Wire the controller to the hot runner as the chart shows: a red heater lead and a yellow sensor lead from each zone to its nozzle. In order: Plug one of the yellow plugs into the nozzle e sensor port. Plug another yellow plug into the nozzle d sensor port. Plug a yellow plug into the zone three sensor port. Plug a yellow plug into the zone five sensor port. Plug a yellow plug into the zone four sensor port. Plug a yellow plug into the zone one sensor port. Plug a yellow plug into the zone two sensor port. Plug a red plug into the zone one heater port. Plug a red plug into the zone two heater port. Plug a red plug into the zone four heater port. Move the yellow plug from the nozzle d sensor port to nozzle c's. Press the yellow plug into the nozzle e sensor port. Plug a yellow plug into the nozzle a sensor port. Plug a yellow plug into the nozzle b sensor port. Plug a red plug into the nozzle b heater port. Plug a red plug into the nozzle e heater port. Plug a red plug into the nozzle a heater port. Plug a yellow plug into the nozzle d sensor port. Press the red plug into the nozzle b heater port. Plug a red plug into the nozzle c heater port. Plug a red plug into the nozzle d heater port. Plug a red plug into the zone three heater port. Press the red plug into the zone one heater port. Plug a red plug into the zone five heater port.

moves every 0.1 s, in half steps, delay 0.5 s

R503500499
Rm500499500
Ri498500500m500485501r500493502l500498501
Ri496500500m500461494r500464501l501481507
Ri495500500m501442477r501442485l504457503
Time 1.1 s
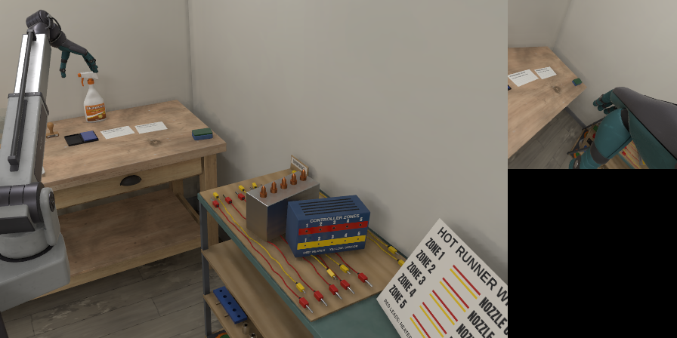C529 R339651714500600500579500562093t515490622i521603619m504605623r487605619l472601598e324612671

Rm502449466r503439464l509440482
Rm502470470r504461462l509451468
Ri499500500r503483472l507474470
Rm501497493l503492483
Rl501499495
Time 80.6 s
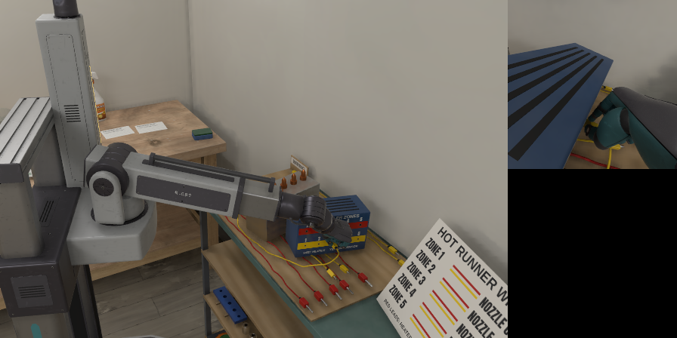C529 R568741570491595530596501527000t515543621i516564622m507533570r492528564l483531557e522690547

hold
hold
hold
hold
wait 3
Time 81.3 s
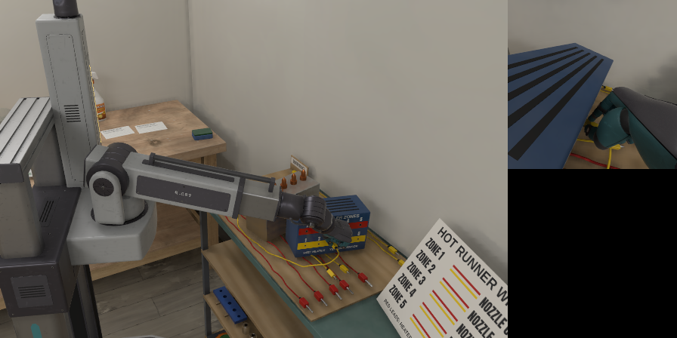C529 R568741570491595530596501527000t515543621i516564622m507533570r492528564l483531557e522690546

R501500498
hold
hold
hold
R501500498
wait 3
Rt505528483i504470488
Rt501509496i501491498r500500499
Rt500499500i499500500r500500499
Ri499500500r499500500
Ri499500500r499500500
Rt500500499i501500500r500500499
Rt500498500i500503500r500500499
Rt500492500i500507500m500500503r500500503l500500502
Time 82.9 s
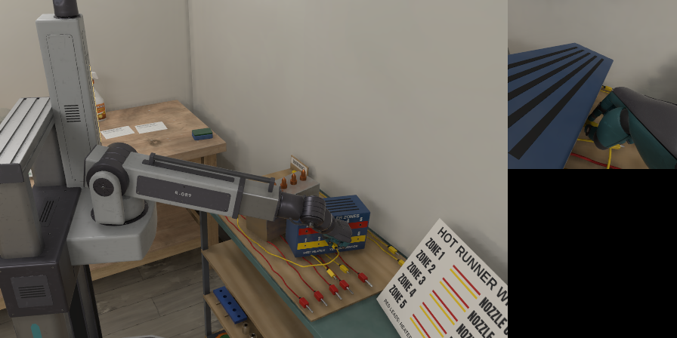C529 R567741570491595530596501526000t515543621i517565623m507533570r492528564l483531557e522690547

Rt501487500i499509499m500501510r499501506l500500509
Rt501489501i499505500m500501507l500500506
Rt500493501m500502510r499502508l499501509
Ri499498500m500502507r500502506
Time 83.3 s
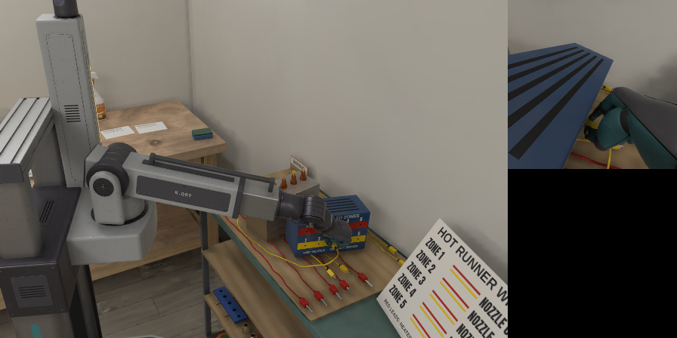C529 R568741570491595530596501526000t515540621i516566623m507533570r492528565l483531557e522690547

Rm500502507l500501506
Ri500497500m500501503r500501503
Ri500497500m500501503l500501502
Ri500497500l500501502
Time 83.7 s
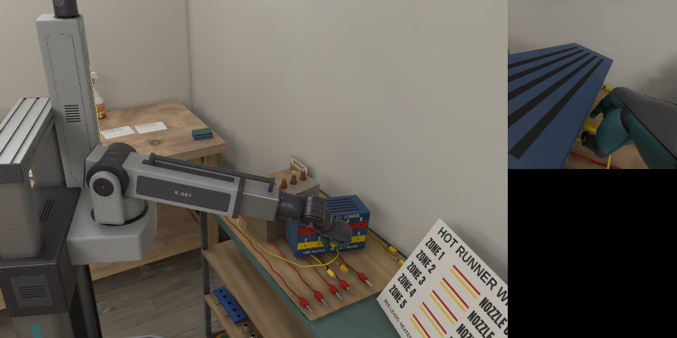C529 R568741570491595530596501526011t515529622i516575623m507533578r492529571l483531563e522690547

Ri500497500
hold
hold
hold
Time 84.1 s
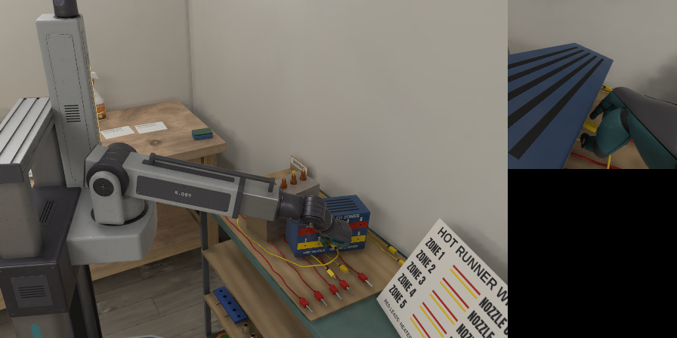C529 R568741570491595530596501526012t515527622i515572623m507535585r492531577l482532569e522690547

R501498498
R503484492
R506470485
R508466477503508499500
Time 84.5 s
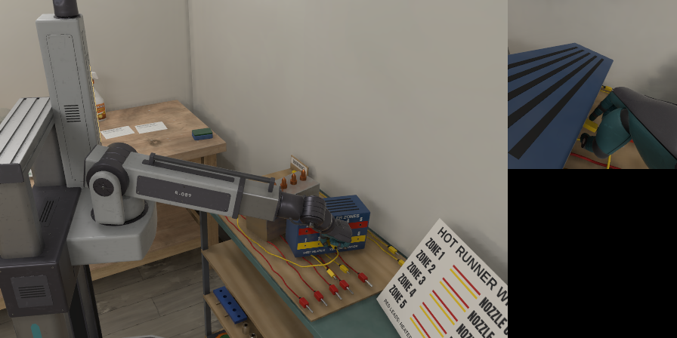C529 R568741570491595530596501526011t515527622i515568623m507536587r491531578l482532570e522690547

R507472471503516499500
R509480465503520499500
R509486462504522501500
R507494468504520501500
R506498477503514499500
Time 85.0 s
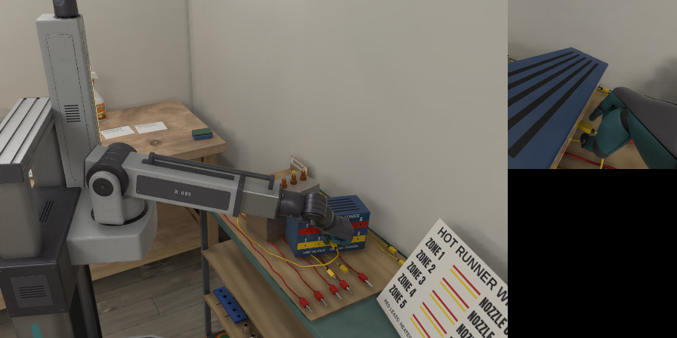C529 R568737568491595530597501526011t515527622i515568623m507536587r491531578l482532570e522687545

R505500486
R503500495500502500500
hold
hold
